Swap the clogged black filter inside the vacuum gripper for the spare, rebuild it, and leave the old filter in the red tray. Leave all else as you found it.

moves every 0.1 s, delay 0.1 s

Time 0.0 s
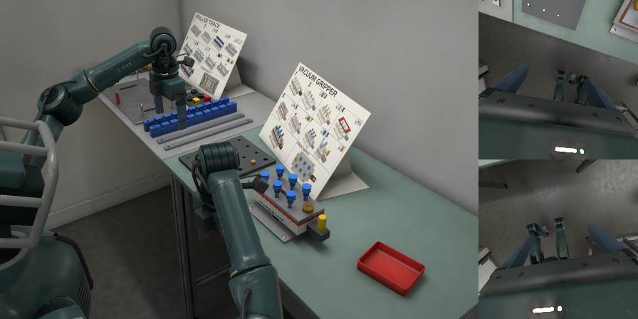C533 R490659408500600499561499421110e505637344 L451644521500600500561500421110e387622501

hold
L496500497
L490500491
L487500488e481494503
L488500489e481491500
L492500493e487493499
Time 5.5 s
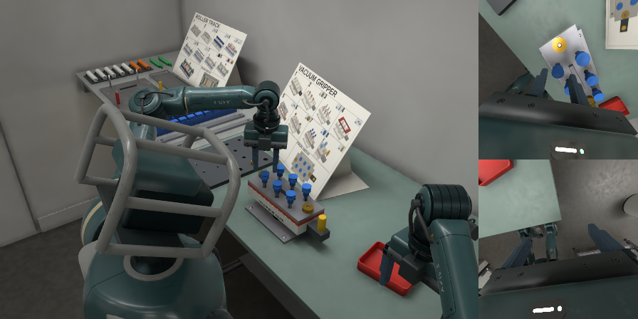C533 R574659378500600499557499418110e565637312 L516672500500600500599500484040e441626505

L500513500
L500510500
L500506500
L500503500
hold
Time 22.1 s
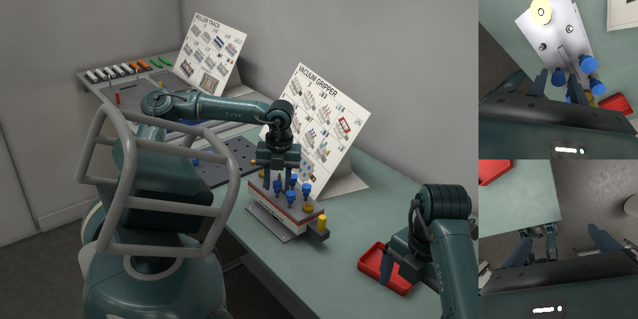C533 R574659378500600499557499418110e565637312 L523678489500600500599500484040e449626503

hold
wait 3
L500499500
L500496500500500500490
L500488500
L500477500
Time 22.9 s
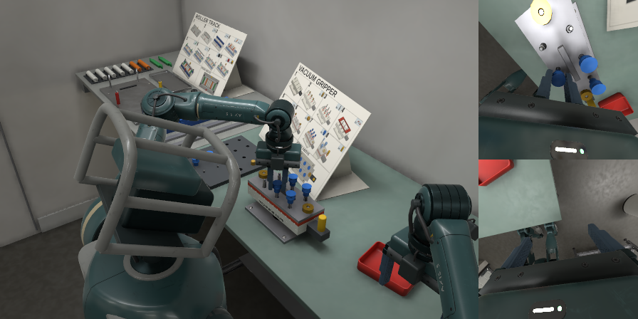C533 R574659378500600499557499418110e565637312 L523678489500600500599500484023e449625503

L497477506
L492483517e491495499
L486492529
L481501539
L478507545
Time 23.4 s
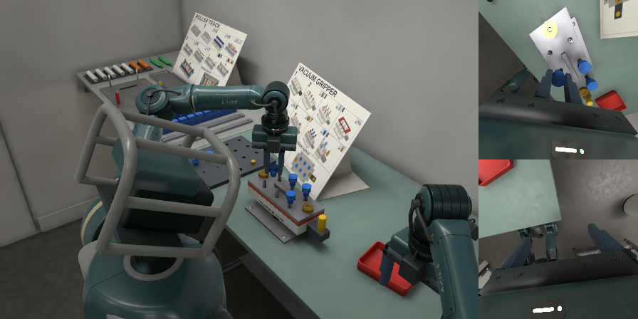C533 R574659378500600499557500418110e565637312 L520669496501600500599499484023e445623503

L477509546
L477509546e481510506
L478508546
L478507546
L477509546
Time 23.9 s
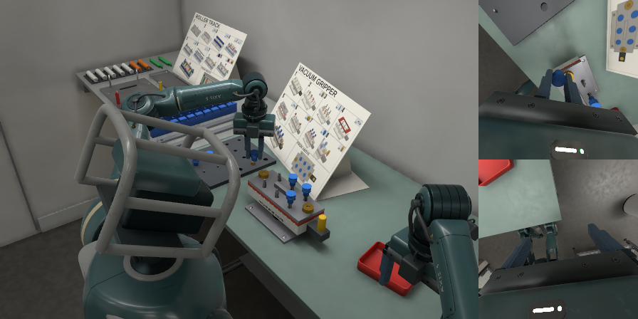C533 R574659378500600499557500418110e565637312 L508673521500600499599499484023e434631507

L477509546
L478508546
L478508546
L478509546e502504502
L479512544
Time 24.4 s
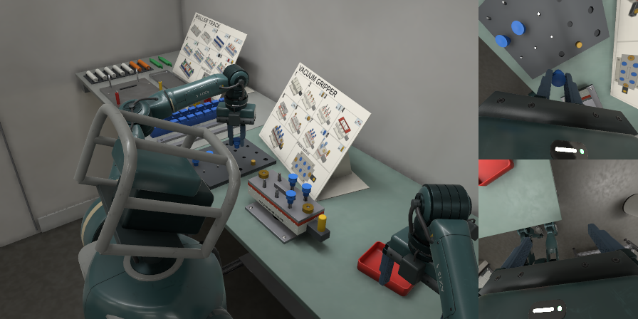C533 R574659378500600499557500418110e565637312 L495677546500600499599500484023e430637510

L480516541
L483521535
L488525527
L494525517
L497522508
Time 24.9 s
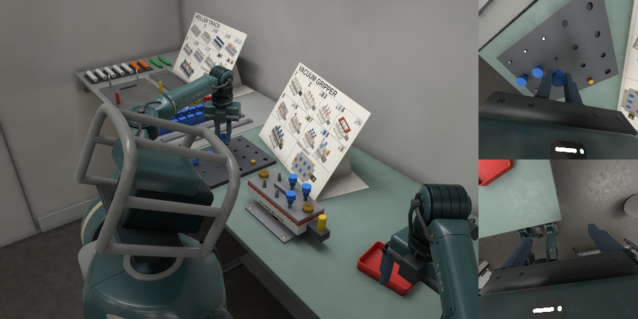C533 R574659378500600499557499418110e565637312 L484688566500600499599500484023e434642512

L499517502
L500511500
L500506500
hold
hold
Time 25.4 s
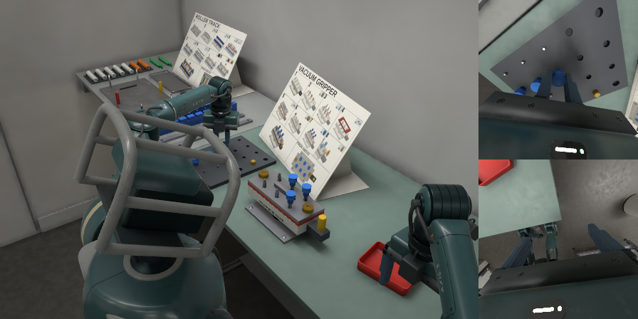C533 R574659378500600499557499418110e565637312 L484696569500600500599500484023e434645512

hold
L501500499
L501501498
L500503499
L500505500
L500506500
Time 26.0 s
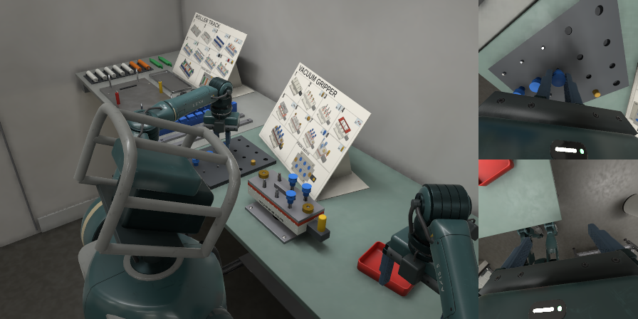C533 R574659378500600499557499418110e565637312 L484696568500600500599500484023e433645513

L500506500
L500505500
L500505500
hold
hold
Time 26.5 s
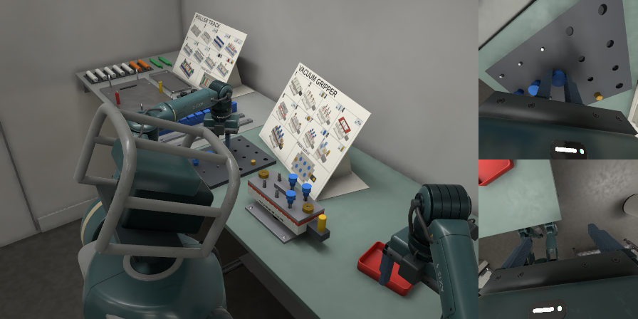C533 R574659378500600499557499418110e565637312 L484699568500600500599500484023e433646513

hold
L500500500500500500517
hold
hold
hold
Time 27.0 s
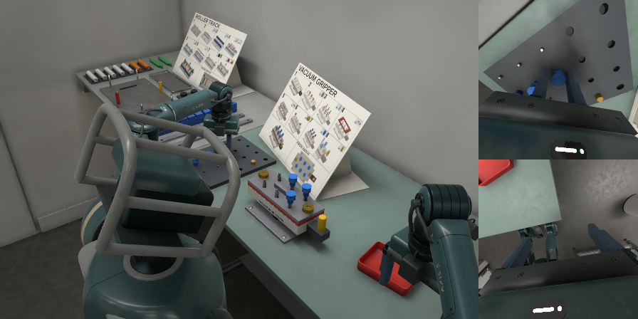C533 R574659378500600499557499418110e565637312 L484700568500600500599500484036e433646513

L500498500
L500489500
L501478498
L506467491
L512461482e503481495
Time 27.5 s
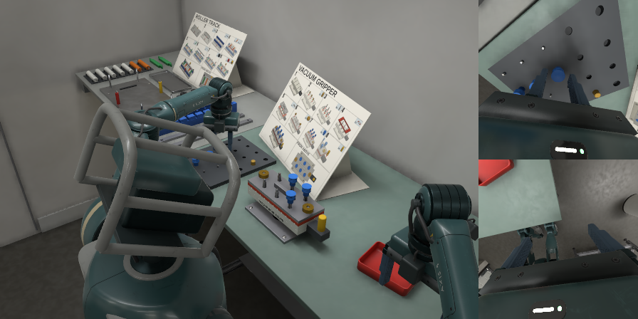C533 R574659378500600499557499418110e565637312 L484695568500600500599500484040e433645512

L520466471e502481495
L526475463e501485495
L529483459
L530487457
L530489456
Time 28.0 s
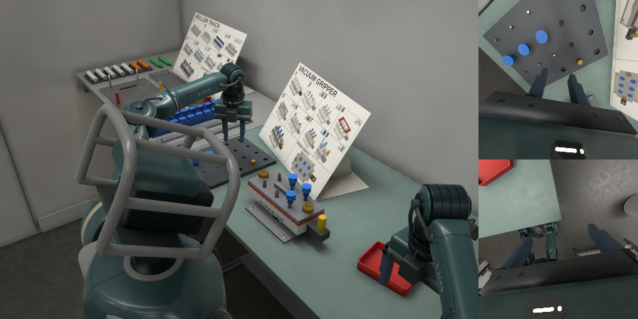C533 R574659378500600499557499418110e565637312 L495679552500600500599500484040e434636510

L531489456
L530490457
L531490456e518487493
L531490456e521485491
L530490457
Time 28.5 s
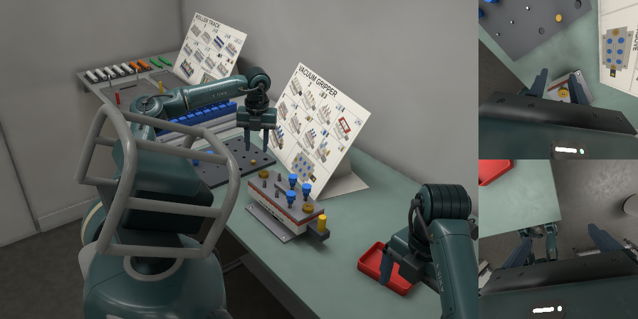C533 R574659378500600499557499418110e565637312 L512673528500600500599500484040e441631507

L530490457
L530490457
L530491458
L527494461e526490485
L518507474e516496491
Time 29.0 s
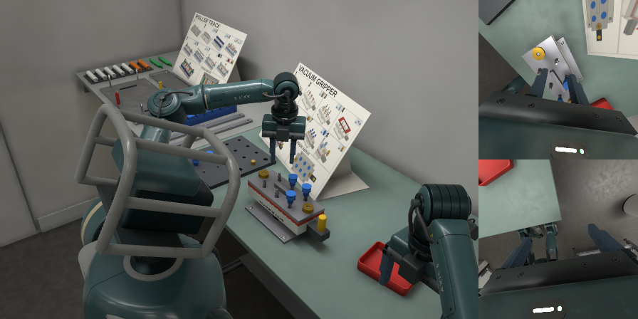C533 R574659378500600499557499418110e565637312 L529667504500600500599500484040e455625501

L509519486e508503499
L504524496
L501522500
L500516500
L499510500
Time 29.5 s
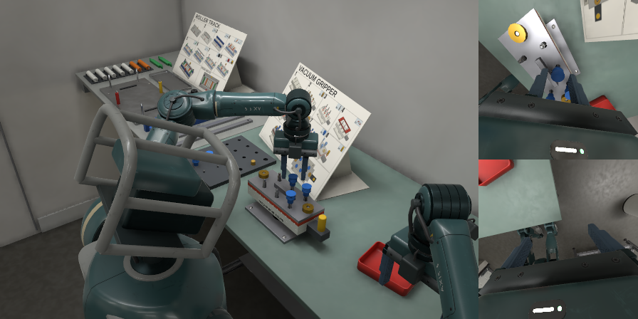C533 R574659378500600499557499418110e565637312 L535676496500600500599500484040e460626500

hold
L500501501
hold
hold
hold
L500500500500501500476
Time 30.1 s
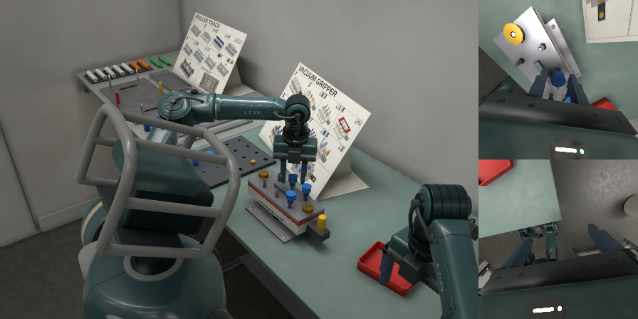C533 R574659378500600499557499418110e565637312 L534678496500600500599500484040e459627501

hold
hold
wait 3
L500498500
L500496500500500500490
L500488499
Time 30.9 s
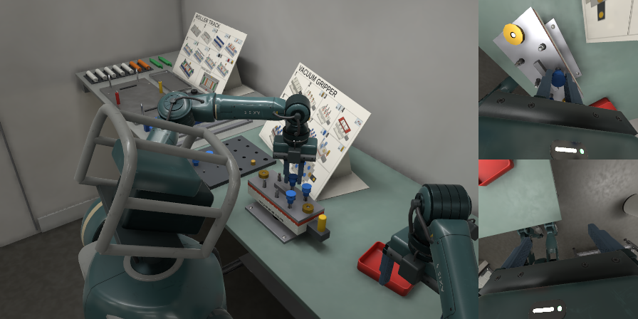C533 R574659378500600499557499418110e565637312 L534678496500600500599500483023e459627501

L500477499
L493477504
L482486513
L471495522
L463503527e465504513
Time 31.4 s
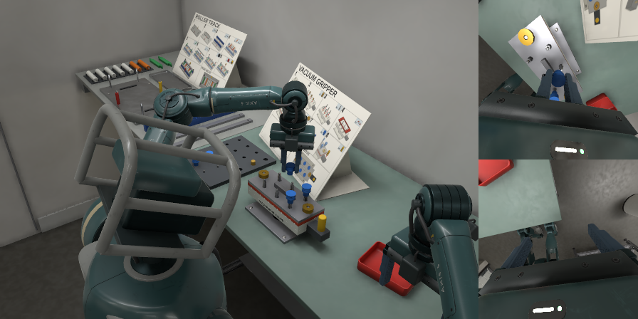C533 R574659378500600499557500418110e565637312 L531670499500600500599500483023e456625500

L459508530e461507513
L458509530e461512512
L458509530e462514510
L458509531
L458508531
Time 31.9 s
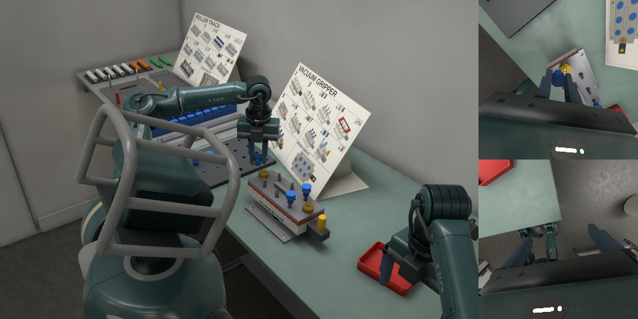C533 R574659378500600499557500418110e565637312 L509673515501600500599499483023e435630507

L458508530
L459509530
L459510530
L460512530e472516498
L461517528
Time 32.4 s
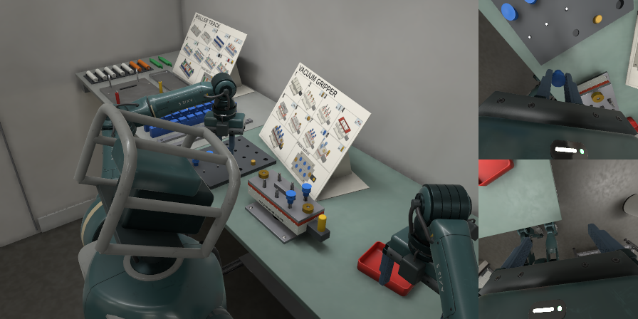C533 R574659378500600499557500418110e565637312 L486678531501600500599499483023e416641509

L467522523
L476527518
L486526511
L494523505
L498518501
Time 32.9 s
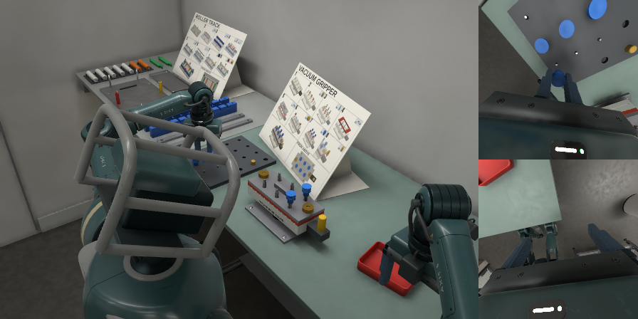C533 R574659378500600499557500418110e565637312 L470690543500600500599500483023e405650508

L500511501
L500506500
hold
hold
hold
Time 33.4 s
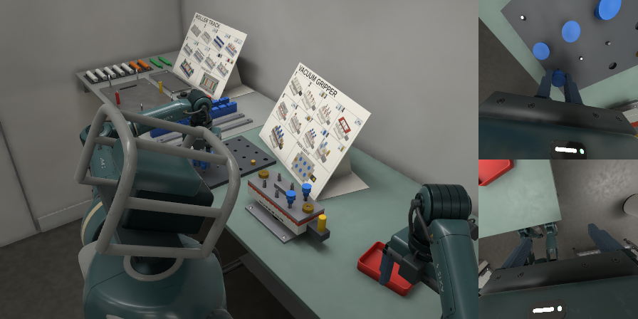C533 R574659378500600499557499418110e565637312 L470696543500600500599500483023e404652508

L500503500
L500506499
L500507499
L500506500
L500505500
L500506500
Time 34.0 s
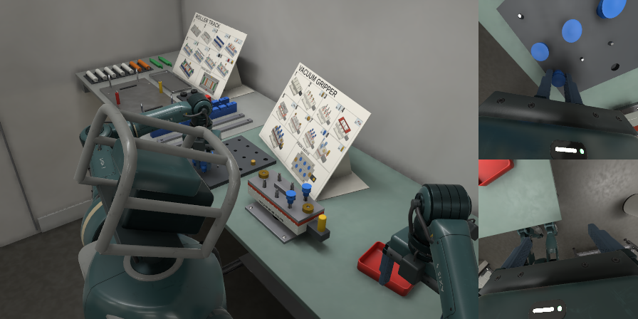C533 R574659378500600499557499418110e565637312 L470698543500600500599500483023e404653508

hold
hold
hold
L500500500500500500517
hold
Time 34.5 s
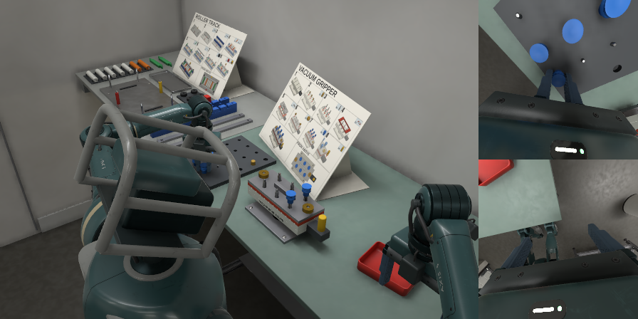C533 R574659378500600499557499418110e565637312 L470700543500600500599500483023e404653508

hold
hold
L500494500
L500483500
L504471495
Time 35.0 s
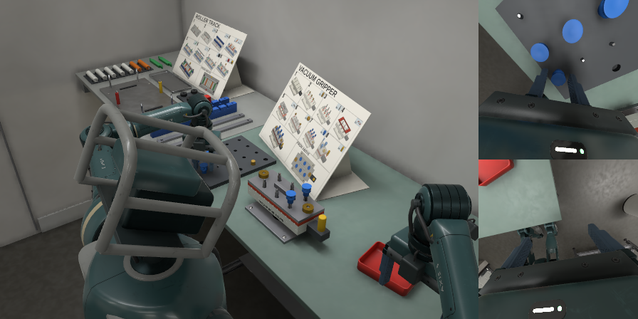C533 R574659378500600499557499418110e565637312 L470698543500600500599500483040e404653508

L510462488e510482501
L519462479
L528469470
L533479464
L536486462
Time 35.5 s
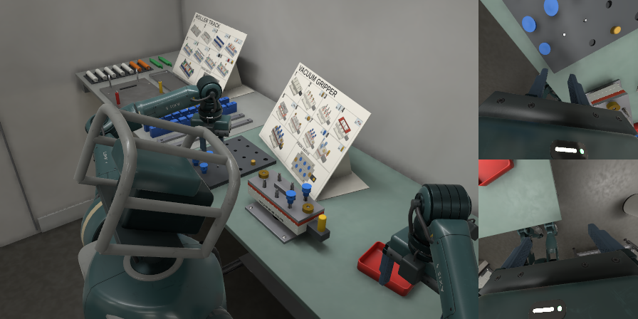C533 R574659378500600499557499418110e565637312 L480680532500600500599500483040e409644508

L537488461
L537490460e528478498
L537490461e530477496
L537489461e533478495
L537490461e534480493
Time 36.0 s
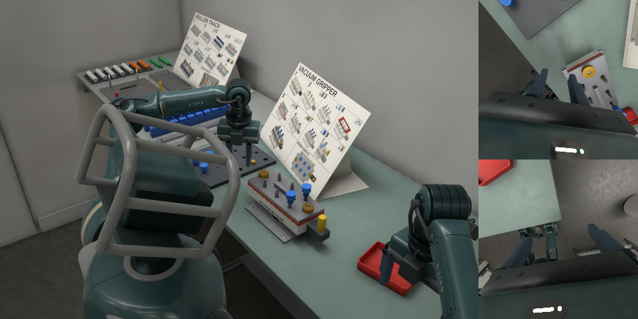C533 R574659378500600499557499418110e565637312 L500674511500600500599500483040e424633508

L536490461e536481491
L537490460e538483489
L537490460e539483486
L536490462e538485483
L535491463e538487482
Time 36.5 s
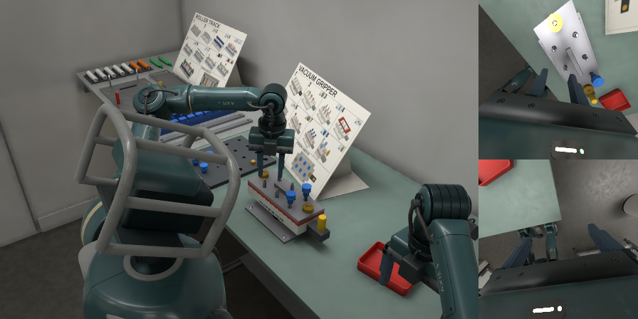C533 R574659378500600499557499418110e565637312 L520668489500600500599500483040e445623502

L528500469e531493486
L517514482
L507522493
L502524498
L500519500
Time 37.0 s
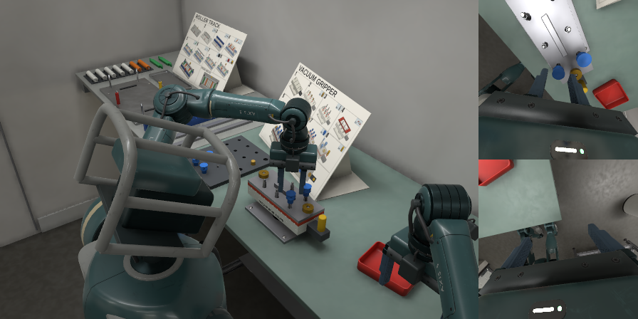C533 R574659378500600499557499418110e565637312 L531673477500600500599500483040e459621497

L500513500
L500507500
hold
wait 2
L500500500500500500476
hold
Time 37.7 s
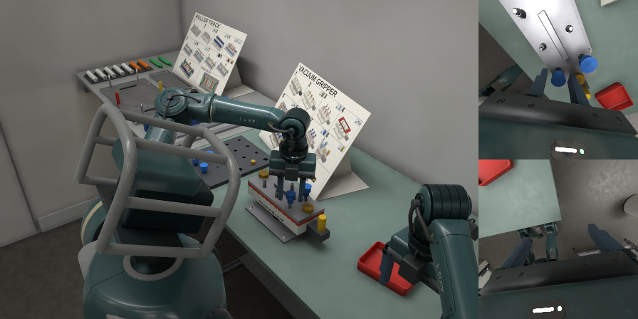C533 R574659378500600499557499418110e565637312 L531678477500600500599500483040e459623499

hold
hold
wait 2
L500498500
L500495500500500500490
L500488500
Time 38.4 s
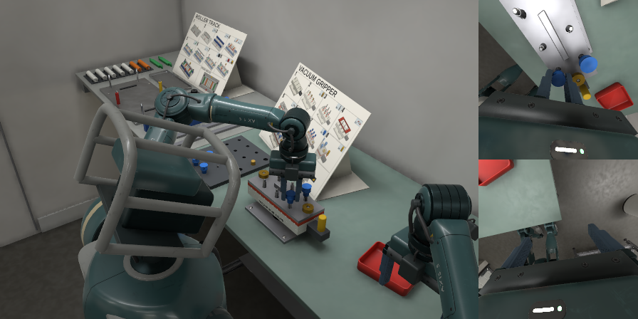C533 R574659378500600499557499418110e565637312 L531678477500600500599500483023e459623499

L500477500
L495478508e493492497
L485486522e482497504
L476496535e473505512
L471504542e468511516
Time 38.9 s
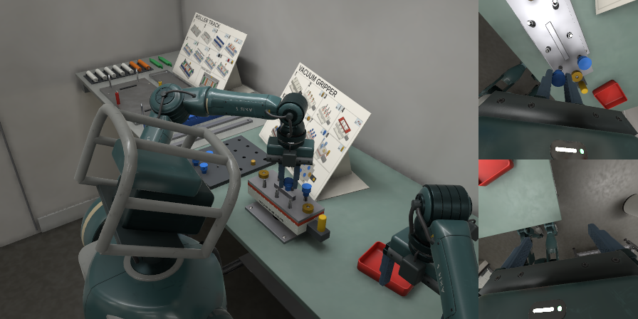C533 R574659377500600499557500418110e565637312 L528669482500600500599500483023e455620498

L469508545e467514516
L468509546e467515514
L468508546
L469508545
L469509546
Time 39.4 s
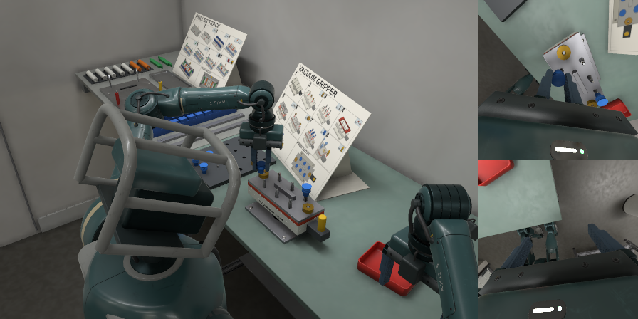C533 R574659378500600499557500418110e565637312 L511673506501600500599499483023e436628506

L468509546
L468508545e478512503
L469508545e480509501
L470510545
L470515544
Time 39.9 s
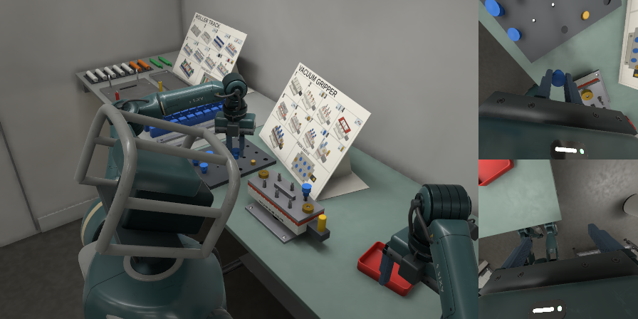C533 R574659378500600499557500418110e565637312 L494678531500600500599500483023e423636509

L474522538
L480527530
L486528520
L493525510
L498519504
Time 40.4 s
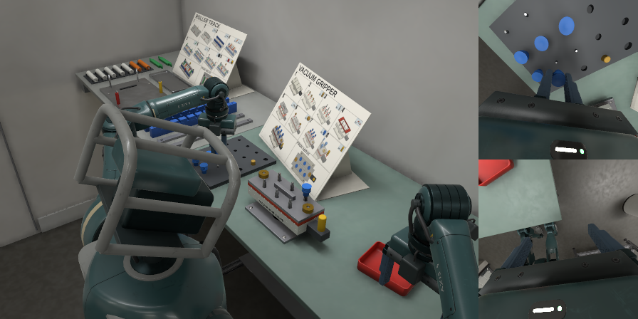C533 R574659378500600499557499418110e565637312 L481690549500600500599500483023e417644510

L500513501
L500507500
hold
hold
hold
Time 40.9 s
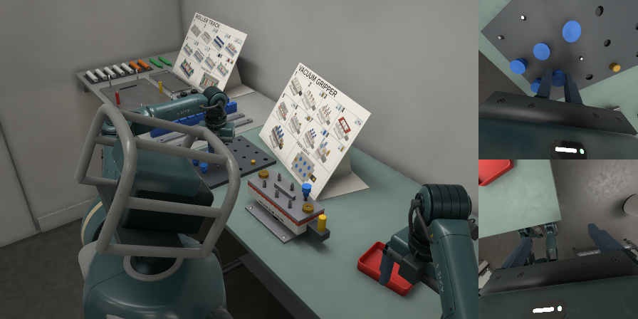C533 R574659378500600499557499418110e565637312 L480696550500600500599500483023e416646511

L500503500
L500506500
L500507500
L500506500
L500505500
L500504500
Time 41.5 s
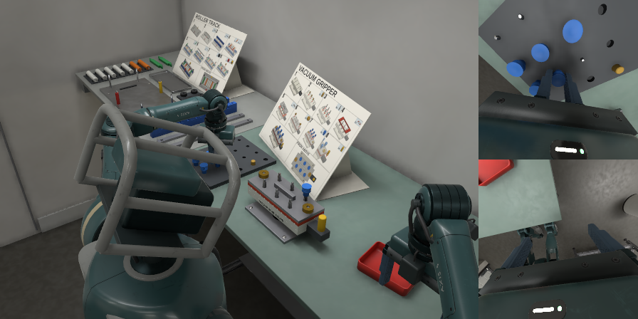C533 R574659378500600499557499418110e565637312 L480699550500600500599500483023e416647511

hold
L500501500
hold
hold
L500501500500499500517
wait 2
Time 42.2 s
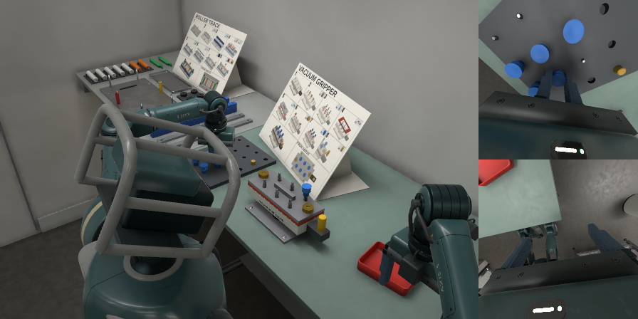C533 R574659378500600499557499418110e565637312 L480700550500600500599500484025e416648511

hold
hold
hold
L500494500
L500483500e502492499
L504471495e504487498
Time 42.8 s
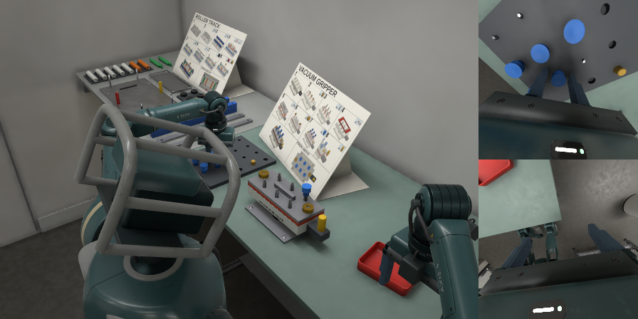C533 R574659378500600499557499418110e565637312 L480699550500600500599500484040e416647511

L511462488
L520462479
L528470470
L534478464
L536485462e523483497
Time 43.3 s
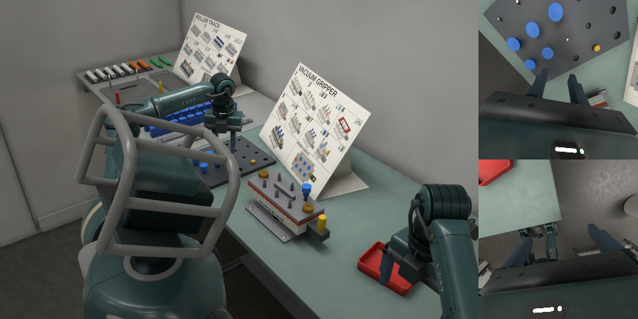C533 R574659378500600499557499418110e565637312 L488682542500600500599500484040e421640510

L537489461e525483496
L537490461e527484495
L537490460
L537490460
L537490461
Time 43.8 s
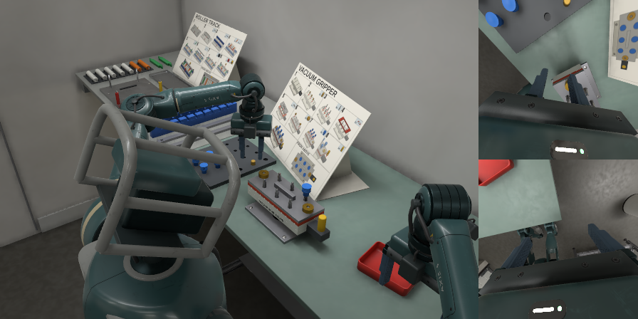C533 R574659378500600499557499418110e565637312 L509675520500600500599500484040e436631508

L537490461e535485487
L538490460
L537490461
L537491462
L536491463
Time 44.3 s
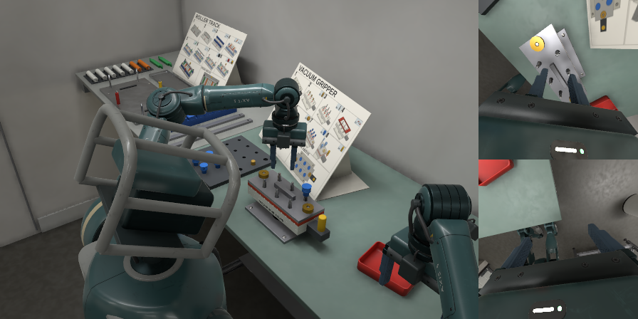C533 R574659378500600499557499418110e565637312 L529669498500600500599500484040e455624500

L528499470e528495483
L517513481e517500491
L508522492
L503525498
L500520500
